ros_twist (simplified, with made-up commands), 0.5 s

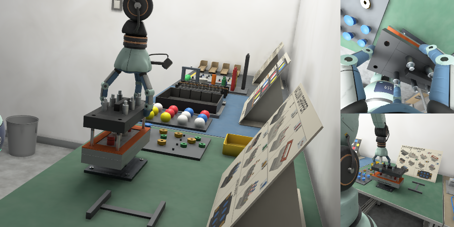R 403 29 150, -1 0 -100, -19 -98 0, 104, tips 0 -59 147, 53 30 147, -52 30 146. Base. Camera 529 -1017 401, -2 97 -24, 99 4 10

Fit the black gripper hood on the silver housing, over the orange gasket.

twist: {linear: {x: -0.001, y: -0.001, z: -0.026}, angular: {x: -0.01, y: 0.00, z: 0.00}}
gripper: {position: 0.089}
thumb: {thumb_x: 0.000, thumb_y: 0.000, thumb_z: 0.000}
index: {index_x: 0.000, index_y: 0.000, index_z: 0.000}
middle: {middle_x: 0.000, middle_y: 0.000, middle_z: 0.000}
cmd_vel: {linear: {x: 0.000, y: 0.000}, angular: {z: 0.000}}
